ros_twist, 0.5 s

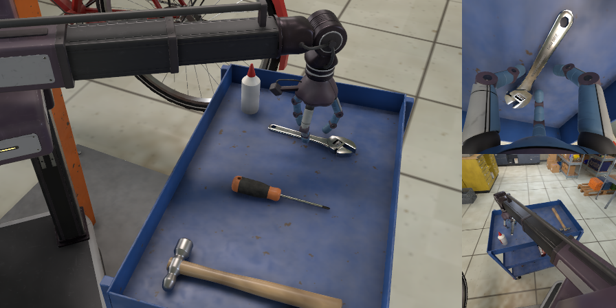R 221 775 830, 0 0 -100, -70 72 0, 53, tips 0 -34 147, 30 17 147, -30 17 147. Camera 1003 281 1591, -68 26 -68, 35 94 1

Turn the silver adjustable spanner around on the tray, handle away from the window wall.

twist: {linear: {x: -0.002, y: 0.000, z: -0.021}, angular: {x: 0.00, y: 0.00, z: 0.00}}
gripper: {position: 0.052}
thumb: {thumb_x: 0.000, thumb_y: 0.000, thumb_z: 0.000}
index: {index_x: 0.000, index_y: 0.000, index_z: 0.000}
middle: {middle_x: 0.000, middle_y: 0.000, middle_z: 0.000}
